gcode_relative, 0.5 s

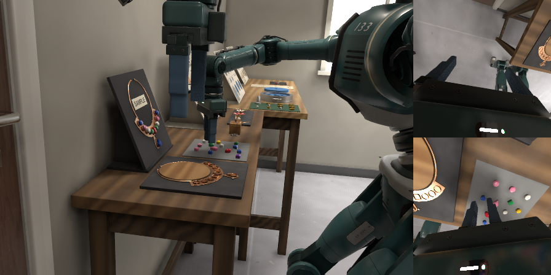R 466 -135 54, -1 -1 -100, 50 -86 0, 22. L 412 435 263, 0 0 -100, 0 -100 0, 110. Base. Camera 309 927 349, 15 -95 -26, -99 -17 4

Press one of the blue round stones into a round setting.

T1 G91 G1 X-0.4 Y-4.6 Z-14.6 A0.0 B0.0 C1.3 S22.4
